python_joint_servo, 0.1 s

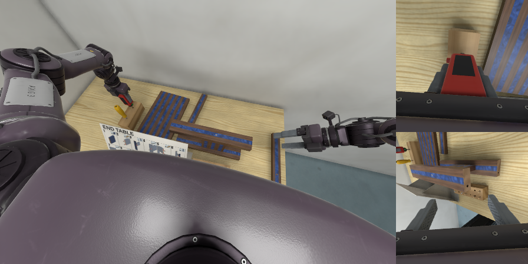R joints 96 87 -112 113 -54 35 -60, 384 -254 305, -1 71 -71, 0 -71 -71, 86. L joints 83 52 -123 43 -58 24 -90, 509 565 157, 0 0 -100, 1 -100 0, 42. Torso joints 821. Base. Camera 116 17 790, 42 11 -90, 25 -97 0
right.servo_j([1.678, 1.522, -1.955, 1.970, -0.948, 0.603, -1.045])
right.gripper.move(0.086)
left.servo_j([1.445, 0.915, -2.145, 0.756, -1.010, 0.416, -1.576])
left.gripper.move(0.042)
torso.move(0.821)
base.move(0.000, 0.000, 0.000)

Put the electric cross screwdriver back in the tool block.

right.servo_j([1.677, 1.518, -1.956, 1.966, -0.946, 0.604, -1.044])
left.servo_j([1.441, 0.913, -2.144, 0.756, -1.007, 0.410, -1.572])
left.gripper.move(0.032)
